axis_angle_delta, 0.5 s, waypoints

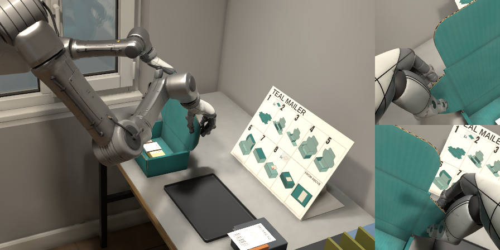R 652 -63 917, -6 20 -98, 100 0 -6, 12, tips 16 36 134, 25 65 136, 6 64 135, -11 66 131. L 649 212 918, -8 -21 -97, -99 10 6, 11, tips 16 -37 134, 25 -65 135, 6 -65 135, -11 -65 131. Base. Camera -51 -1369 1775, 40 77 -50, 91 -42 8

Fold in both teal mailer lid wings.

right position: 0.0 0.0 0.0; gripper: 0.9; thumb: 0.0 0.1 0.0; index: 0.0 -0.1 0.0; middle: 0.0 -0.2 0.0; ring: 0.0 -0.2 0.0
left position: 0.0 0.0 0.0; gripper: 0.0; thumb: 0.0 -0.5 -0.1; index: -0.1 0.5 -0.1; middle: 0.0 0.2 0.0; ring: 0.0 0.1 0.0
base: 0.0 0.0 0.0
